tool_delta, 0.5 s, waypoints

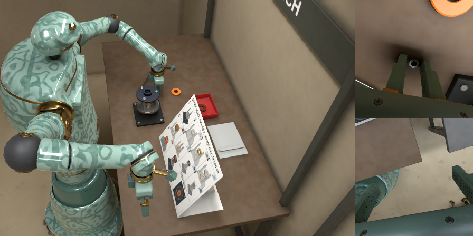R -59 971 543, 1 100 0, 13 0 -99, 110. L -46 1277 1347, 0 100 -1, 19 -1 -98, 22. Base. Camera 1290, 3 74 67, 100 -5 0

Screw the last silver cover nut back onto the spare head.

R500500500500499500500 L501500490500500500485 B500500500
